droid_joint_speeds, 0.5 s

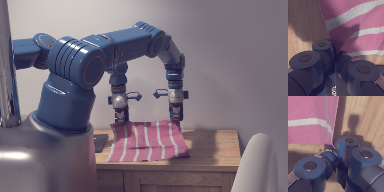R joints 20 71 4 41 -25 64 -16, 622 -359 94, 0 0 -100, 99 13 0, 0, tips 0 -4 116, 17 8 119, -17 7 119. L joints -16 90 30 40 126 -66 -125, 577 -144 89, 4 -3 -100, -99 -13 -4, 0, tips 0 5 116, 17 -9 120, -18 -7 119. Torso joints 252. Camera -969 -538 496, 96 19 -19, 18 -98 -5

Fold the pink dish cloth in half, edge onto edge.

[0.01, 0.06, -0.01, -0.06, -0.02, -0.11, 0.01, 0.99, 0.000, 0.000, 0.000, 0.000, 0.000, 0.000, 0.000, 0.000, 0.000, -0.01, 0.05, -0.01, -0.06, -0.03, 0.10, 0.00, 1.00, 0.000, 0.000, 0.000, 0.000, 0.000, 0.000, 0.000, 0.000, 0.000, 0.000]
